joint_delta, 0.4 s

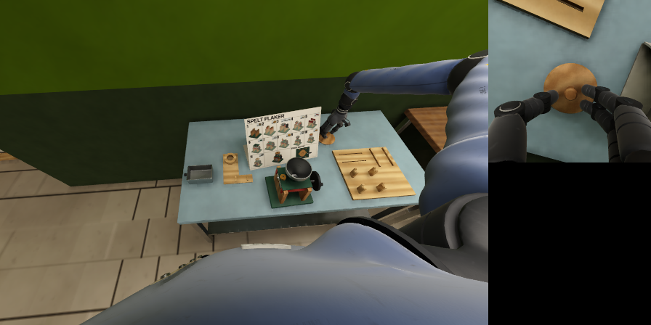R joints 84 55 -122 65 -53 11 4, 776 -698 39, 0 0 -100, -18 98 0, 38, tips 0 -31 177, 15 30 178, -15 30 179. Torso joints 929. Base. Camera 126 -25 897, 53 -11 -84, -20 -98 -1

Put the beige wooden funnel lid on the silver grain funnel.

R493495500495503497501499t500500500i500500500m500500500 B500500500
